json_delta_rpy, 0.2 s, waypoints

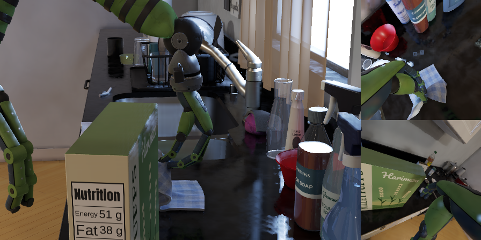R 572 3 1167, 0 0 -100, 100 0 0, 118, tips 15 -28 141, 23 110 144, 6 110 144. L 380 548 998, -41 -35 -84, -65 -54 54, 3, tips 14 -33 146, 23 -49 143, 6 -53 144. Camera 1127 -334 1408, -61 75 -27, 78 63 0

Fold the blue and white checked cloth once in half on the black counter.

{"right": {"position": {"x": -0.3, "y": -0.1, "z": 0.2}}, "left": {"position": {"x": 16.6, "y": 14.7, "z": -31.7}, "rotation": {"roll": -0.5, "pitch": 0.7, "yaw": -0.1}, "grip": 0.00, "thumb": {"thumb_x": 2.2, "thumb_y": -12.8, "thumb_z": -1.0}, "index": {"index_x": -1.5, "index_y": 5.7, "index_z": -2.1}, "middle": {"middle_x": -0.3, "middle_y": 5.8, "middle_z": -2.7}}}
